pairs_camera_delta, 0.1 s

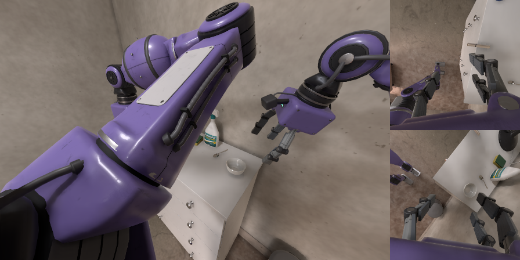R 214 46 393, -18 67 72, 27 -67 69, 95. L -232 47 533, 0 88 48, 38 -44 81, 79. Camera 546, 0 -87 -48

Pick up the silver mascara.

R: position x=-19 y=+11 z=+24 rotation rx=+2.0 ry=+10.9 rz=+18.6 grip=-8 | L: position x=+16 y=+4 z=+49 rotation rx=+0.5 ry=+19.7 rz=+10.9 grip=-14
